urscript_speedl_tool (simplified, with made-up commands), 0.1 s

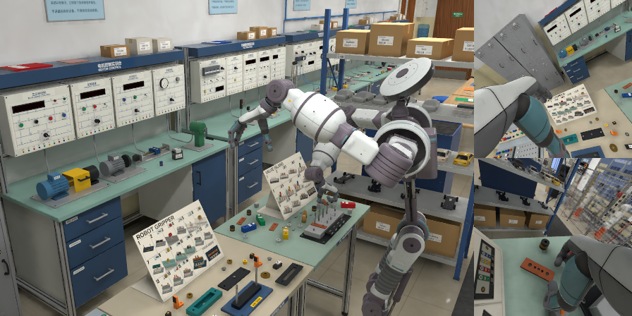R 540 1157 2416, -3 99 11, 98 0 20, 22, tips 24 29 133, 25 88 135, 9 54 93. L 55 525 1613, 0 100 0, 92 0 -40, 119, tips 21 14 152, 30 -130 154, 6 -130 154. Base. Camera 1169, 0 34 94, 100 0 0

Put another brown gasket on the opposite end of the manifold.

right: speedl(in_tool([-0.004, 0.008, 0.015, 0.00, 0.00, 0.00]), a=5)
right: rq_move(207)
right: set_thumb([0.000, 0.000, 0.000])
right: set_index([0.000, 0.000, 0.000])
right: set_middle([0.000, 0.000, 0.000])
left: speedl(in_tool([0.000, 0.000, 0.000, 0.00, 0.00, 0.00]), a=5)
left: rq_move(0)
left: set_thumb([0.000, 0.000, 0.000])
left: set_index([0.000, 0.000, 0.000])
left: set_middle([0.000, 0.000, 0.000])
set_base([0.000, 0.000, 0.00])
